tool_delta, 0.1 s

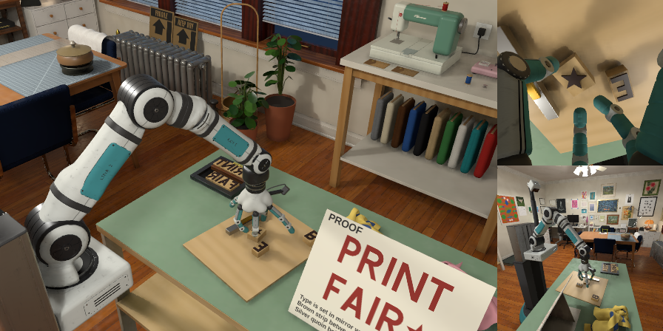R 31 984 1123, 0 100 0, -56 0 -83, 54, tips 0 -52 147, 112 -36 129, 15 21 147, -16 22 146, -110 -36 130. Base. Camera 1044, 1 56 83, 100 -1 0

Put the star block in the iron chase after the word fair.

R500500515500500500501t500500500i500500500m499500501r500500500l498500499 B500500500
